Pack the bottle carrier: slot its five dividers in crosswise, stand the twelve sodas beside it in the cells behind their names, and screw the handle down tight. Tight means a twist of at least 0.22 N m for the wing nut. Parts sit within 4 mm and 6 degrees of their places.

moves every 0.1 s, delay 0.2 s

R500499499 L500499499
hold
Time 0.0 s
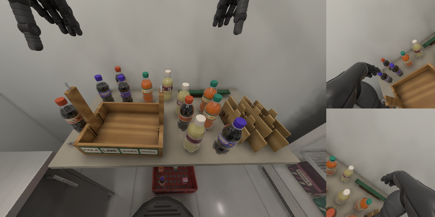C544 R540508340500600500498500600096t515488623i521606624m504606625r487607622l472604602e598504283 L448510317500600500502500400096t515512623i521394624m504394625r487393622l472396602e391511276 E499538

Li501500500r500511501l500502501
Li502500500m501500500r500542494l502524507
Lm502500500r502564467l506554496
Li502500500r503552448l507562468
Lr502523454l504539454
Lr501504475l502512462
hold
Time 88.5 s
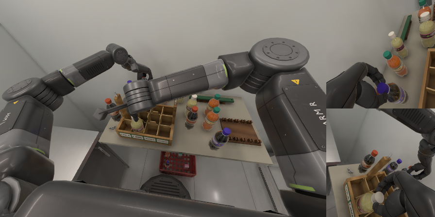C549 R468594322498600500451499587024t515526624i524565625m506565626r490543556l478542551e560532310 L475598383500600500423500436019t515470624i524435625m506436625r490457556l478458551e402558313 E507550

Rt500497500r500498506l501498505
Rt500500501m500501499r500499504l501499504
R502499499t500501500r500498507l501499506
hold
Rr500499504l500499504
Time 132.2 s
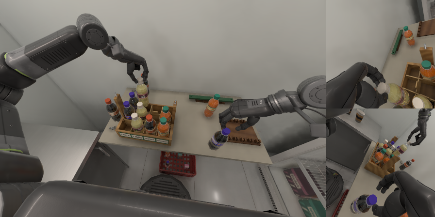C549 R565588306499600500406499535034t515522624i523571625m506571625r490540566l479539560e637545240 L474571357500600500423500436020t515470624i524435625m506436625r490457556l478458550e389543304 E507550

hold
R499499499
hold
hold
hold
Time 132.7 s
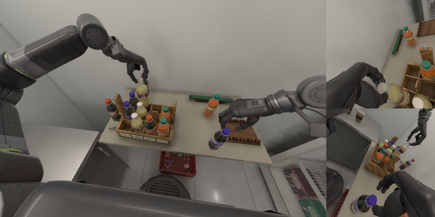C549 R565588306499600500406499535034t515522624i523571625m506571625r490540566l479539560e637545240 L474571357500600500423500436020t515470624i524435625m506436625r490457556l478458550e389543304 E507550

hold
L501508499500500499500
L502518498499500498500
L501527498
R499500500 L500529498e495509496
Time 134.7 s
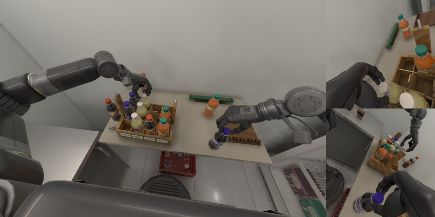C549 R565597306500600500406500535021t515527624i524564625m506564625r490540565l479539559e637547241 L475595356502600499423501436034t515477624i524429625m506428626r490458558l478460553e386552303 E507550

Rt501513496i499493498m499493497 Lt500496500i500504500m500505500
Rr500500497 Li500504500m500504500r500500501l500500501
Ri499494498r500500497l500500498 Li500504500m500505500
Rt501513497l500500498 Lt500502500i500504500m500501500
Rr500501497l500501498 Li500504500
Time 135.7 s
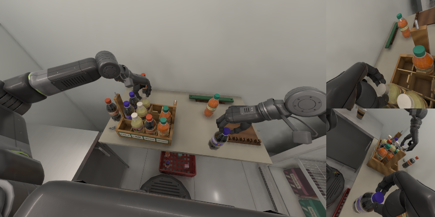C549 R565597306500600500406500535020t515528624i523563625m506563625r491541557l479540552e637547241 L475595355500600500423500436023t515474624i524436625m506436625r490459566l479461560e387551303 E507550

Rr500501499l500501499 Lt500490497i499506498m500506497r500500497l501499497
L500497499t500488497i499507498m500507497r500500497l501500497
Lt501486496i499508498m499508497r500500497
Lt501484495m499508497r500500497l500500498
Lt501482494i499509497m499509496l500500498
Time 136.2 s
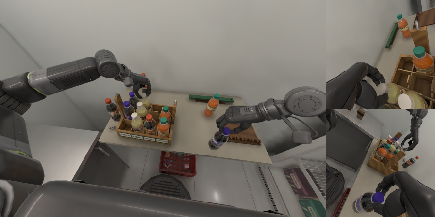C549 R565597306500600500406500535020t515528624i523563625m506563625r490542556l478542551e637547241 L475594355500600500423500436021t515472624i523436625m507436625r490460561l479461555e387551303 E507550

Lr500499497
Lt501482495i499510497m500510497l500499498
L499499500
L497500501500500499500r499499499
L496501501t500490498i499505499m500505498
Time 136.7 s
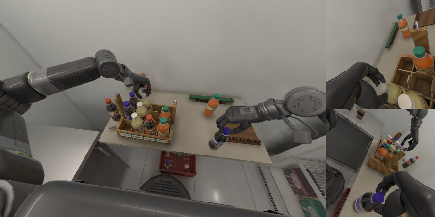C549 R565597306500600500406500535020t515528624i523563625m506563625r490542556l478542551e637547241 L475594355500600500423500436020t516472624i524437625m506437625r490459557l479460552e387551303 E507550

L497501500t500500499i499500500m500500499r500500501l500501501
Lt500501500i500499500m500499500
Lt500501500i500498500m500498500
L499500500t500501500i500497500m500498500
Lt500502500i500497500m500497500
Lt500504500i500495500m500494500r500500502l501500502
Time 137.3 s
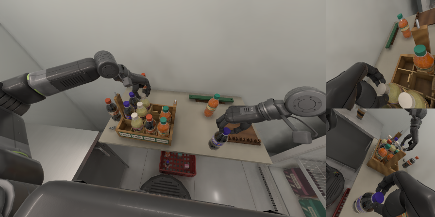C549 R565597306500600500406500535020t515528624i523563625m506563625r490542556l478542551e637547241 L474595356501600500423501436024t515474624i524435625m506435626r490459558l478461552e386552303 E507550

Lt500503500i500496500r500501504l500500503
Ll501501503
Rm501494498r500501500 L500499499t500496500i500503500m500503500r500501506l500500505
L502499498t500494499i499503499m500504499
L503498497501499500500t500497500i500502500m500503500
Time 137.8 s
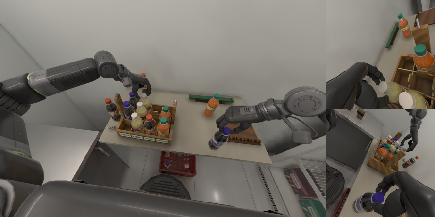C549 R565597306500600500406500535020t515528624i523563625m506563625r490542556l478542551e637547241 L474595356501600500423500436033t515477624i524430625m506429626r490459561l479461555e386552303 E507550

L503498497t500496500i500504500m500505500
Ll500500501
Li500504500m500505500
Lt501500500i500501500m500501500
Lt501492498i499504499m500504498r500500499l500500499
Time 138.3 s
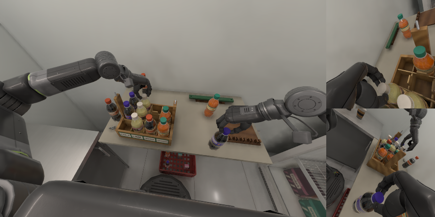C549 R565597306500600500406500535020t515528624i523563625m507563625r490543556l478542551e637547241 L475595355501600501424501435024t515473624i524433625m506434626r490460566l479461559e387552303 E507550

Lt501484496i499507498m500507497r500500497l501500497
L499497499t502480494i498509497m500509496
L499496499t501487496i499506498m500506497r500500497l501499497
L499496499i499508498m500507498r500500497l501500498
L500496499t501486496i499509498l500500498
L500497499t502483495i498510497m500508497r500500497l500500498
Lt502481494i498510497m500509496l500500498
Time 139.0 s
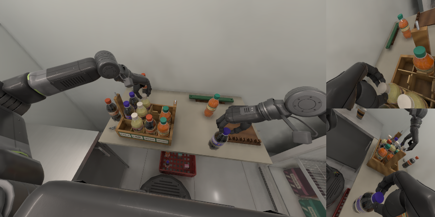C549 R565597306500600500406500535020t515528624i523563625m507563625r490543556l478542551e637547241 L475594355501600501424501435020t515471624i524435625m506437625r491460562l479460556e387551303 E507550

Lr499500497l500499498
Lr499499498l500499498
Ll500499498
hold
Lr500499499l500499499
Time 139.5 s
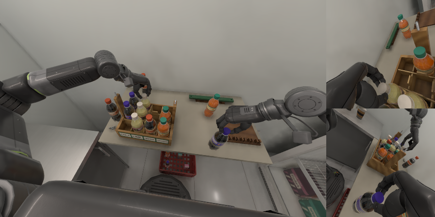C549 R565597306500600500406500535020t515528624i523563625m507563625r490543556l478542551e637547241 L475594355501600501424501435019t515471624i524435625m506437625r490460558l479459552e387551303 E507550

L498498500
L495499503500501498500t502482494
L495500503t501491498i499505499m500504499
L497501501t500501500i500499500m500499500r500500501l500501500
L499501500
Lt500501500i500498500m500498500
Lt500502500i500498500m500498500
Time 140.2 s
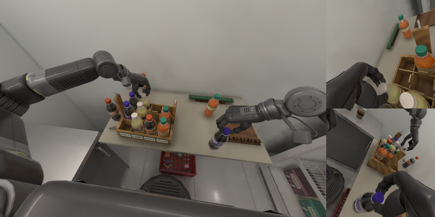C549 R565597306500600500406500535020t515528624i523563625m507563625r490543556l478542551e637547241 L474594356502600501423502436021t515472624i524435626m506437626r490459557l478459551e386552302 E507550

Lt500503500i500497500m500497500
Lt500505500i500496500m500493500r500500502l501500501
Lm500495500r500500504l501501505
Lt500502500r500501503l500500504
R498497499 L499496499r500500502l500501503
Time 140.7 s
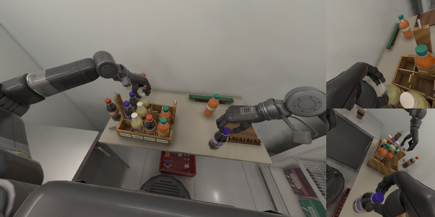C549 R565597306500600500406500535020t515528624i523563625m507563625r490543556l478542551e637547241 L474595356502600501423502436029t515476624i524431626m506432625r490459558l478459552e386552302 E507550

R494487500 L498485500r500500502l500500502
R488475502 L495475501r500500502
R477464504500501500500t501515496i499493498m499493498 L485472504r500500502l500500502e495488494
R467459505t501517494i499492497m499492497e493479529 L472476506r500500502e489490488
R460457507500502500500t502519494i499491497m499491497 L457485507r500500502l500500502e483495480
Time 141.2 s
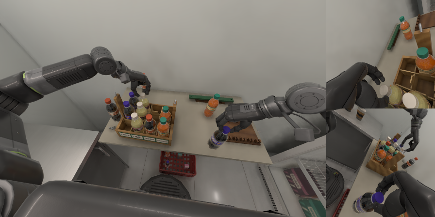C549 R562593307500600500406500535020t515528624i523563625m507564625r490543556l478542551e636546243 L473590357502600501423502436034t515478624i524429626m506429626r490459563l478460557e386551302 E507550

R456458509500502500500 L446493506499500501500r500500502l501500501
R455459510500502500500m500491496 L440501499l501500501
R454460509500502500500 L441507491
R453461507501503501500 L444510483500500501500l500501501
R453463506e469467533 L450511480
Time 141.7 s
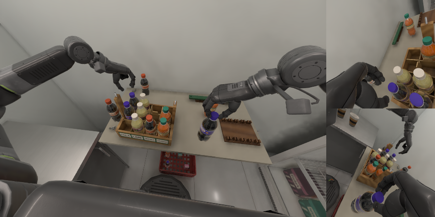C549 R544574311501600499407501537019t515529624i524563625m506564626r490543556l478542551e630534261 L452584359502600500423501436034t515478624i524429626m506429626r490459565l479460559e377549291 E507550

R455464507500502501500e466466530 L462511480500500501500
R455465508500502500500e463467528 L475510482
R452467509500502500500e459469527 L489504490
R448470510500502501500e454470526
R445474512501503501500e450473525
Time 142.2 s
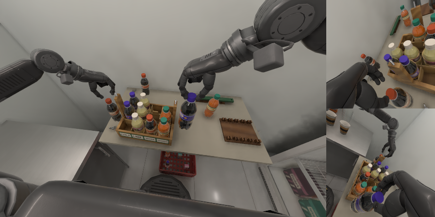C549 R520555315501600500409501541019t515529624i524563625m506563625r490543556l478542551e615517279 L430589351501600500423501436034t515478624i524429626m506429626r490459566l478461560e368550273 E507550

R444480512e448477523
R443489511501502500500e446482521
R443493509500502500500e445485518 L501499498
R442496509500503501500e443488515
R442497508e442491512
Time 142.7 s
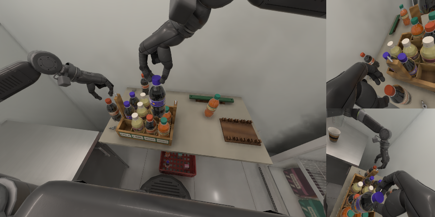C549 R492544321501600500410501544019t515529624i524563625m506563625r490543556l478542551e589504291 L429590350501600500423500436034t515478624i524429626m506429626r490459566l478461560e368550272 E507550

R442502507501502501500e442496510
R445509505501502501500e444500508
R454521503501502500500
R465531502501502501500e464516511
R480542500501502501500e480529518
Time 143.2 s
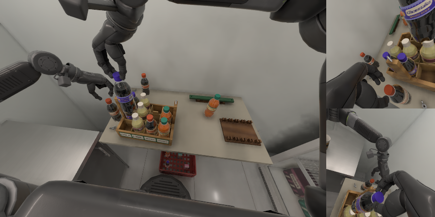C549 R465545325500600499412501547019t515529624i524563625m506563625r490543556l478542551e561501297 L430590350501600500423500436034t515478624i524429626m506429626r490459566l478461560e368550272 E507550

R492546499501502501500e492533519
R500542498e498530516
R503531498e500524512
R503516498
hold
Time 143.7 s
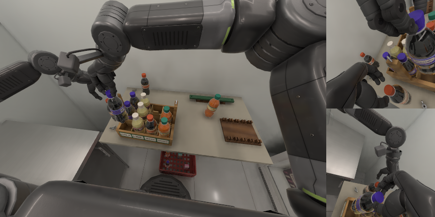C549 R452565326500600500414500550019t515529624i524563625m506563625r490543556l478542551e552513304 L430590350500600500423500436034t515478624i524429626m506429626r490459566l478461560e369550272 E507550

R501498498500500500500
hold
hold
hold
L502498499
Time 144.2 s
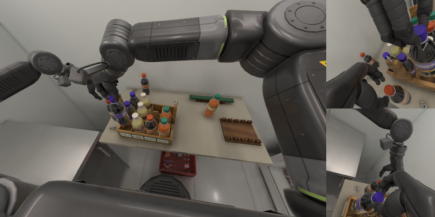C549 R452570326500600500414500550019t515529624i524563625m506563625r490543556l478542551e553517306 L430590350501600500423500436034t515478624i524429626m506429626r490459566l478461560e369550272 E507550

R503498498 L503498499
hold
hold
hold
R501498499
